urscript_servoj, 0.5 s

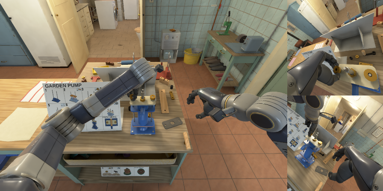R joints 74 64 -69 127 60 -70 28, 458 -199 330, 25 19 -95, 92 26 29, 46, tips 15 16 124, 24 77 126, 6 78 125, -10 40 66, -21 39 59. L joints 5 70 -60 75 21 -109 80, 588 56 274, 1 0 -100, -82 -57 -1, 20, tips 14 -27 124, 23 -63 125, 7 -62 125, -10 -43 55, -22 -42 50. Torso joints 671. Base. Head 0 43. Camera 116 -3 717, 73 0 -68, 0 -100 0
servoj([1.2872, 1.1190, -1.1983, 2.2079, 1.0433, -1.2291, 0.4867]) # right
rq_move(132) # right
set_thumb([0.015, 0.016, 0.124]) # right
set_index([0.024, 0.077, 0.126]) # right
set_middle([0.006, 0.078, 0.125]) # right
set_ring([-0.010, 0.040, 0.066]) # right
set_little([-0.021, 0.039, 0.059]) # right
servoj([0.0858, 1.2299, -1.0488, 1.3144, 0.3738, -1.9103, 1.3995]) # left
rq_move(202) # left
set_thumb([0.014, -0.027, 0.124]) # left
set_index([0.023, -0.063, 0.125]) # left
set_middle([0.007, -0.062, 0.125]) # left
set_ring([-0.010, -0.043, 0.055]) # left
set_little([-0.022, -0.042, 0.050]) # left
set_torso([0.671])
set_base([0.000, 0.000, 0.0000])
set_head([0.0010, 0.7496])

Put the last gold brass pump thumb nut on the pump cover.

servoj([1.2838, 1.1186, -1.1998, 2.2009, 1.0428, -1.2263, 0.4842]) # right
servoj([0.2975, 1.1805, -1.0787, 1.4702, 0.5767, -1.5707, 0.8549]) # left
rq_move(242) # left
set_thumb([0.017, -0.049, 0.117]) # left
set_index([0.021, -0.051, 0.121]) # left
set_middle([0.006, -0.055, 0.122]) # left
set_base([0.000, 0.000, -0.0006])
